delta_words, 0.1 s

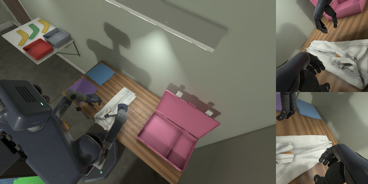R -81 1057 409, 0 100 6, -2 -6 100, 35, tips 15 22 124, 21 72 125, 4 72 125, -13 72 121, -28 74 109. L -293 1053 462, 4 100 1, -96 4 -28, 34, tips 15 -22 124, 21 -71 125, 4 -72 125, -12 -72 122, -28 -74 109. Base. Camera 1161, 5 87 49, 100 -6 0

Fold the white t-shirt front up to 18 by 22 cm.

R left 28 down 8 near 29 tipnear 1 ccw 2 open 1t500500500i500500500m500500500r500500500l500500500 L left 3 down 9 near 20 cw 2 close 1t500500500i500500500m500500500r500500500l500500500 B500500500
